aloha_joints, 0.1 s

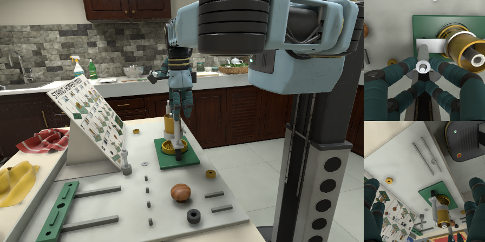R joints 89 88 -75 126 -74 88 60, 379 -295 249, 9 24 -97, -94 35 0, 112, tips 18 -66 131, 19 66 131, -19 66 131, -19 -66 131. L joints 93 35 -92 118 -87 89 3, 377 71 181, 0 0 -100, 16 -99 0, 12, tips 19 12 131, 19 -16 131, -19 -4 130, -19 7 130. Torso joints 753. Base. Camera 398 680 377, -3 -94 -34, -100 5 -4
[1.631, 0.610, -1.598, 2.063, -1.523, 1.554, 0.045, 0.11, 0.019, 0.012, 0.131, 0.019, -0.016, 0.131, -0.019, -0.004, 0.130, -0.019, 0.007, 0.130, 1.560, 1.543, -1.312, 2.196, -1.291, 1.544, 1.042, 1.00, 0.018, -0.066, 0.131, 0.019, 0.066, 0.131, -0.019, 0.066, 0.131, -0.019, -0.066, 0.131, 0.753, 0.000, 0.000, 0.000]

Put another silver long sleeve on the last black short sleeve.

[1.619, 0.609, -1.610, 2.063, -1.542, 1.541, 0.046, 0.00, 0.019, 0.003, 0.127, 0.019, 0.002, 0.124, -0.019, 0.009, 0.123, -0.019, -0.007, 0.124, 1.560, 1.543, -1.313, 2.195, -1.291, 1.544, 1.041, 1.00, 0.018, -0.066, 0.131, 0.019, 0.066, 0.131, -0.019, 0.066, 0.131, -0.019, -0.066, 0.131, 0.753, 0.000, 0.000, 0.000]
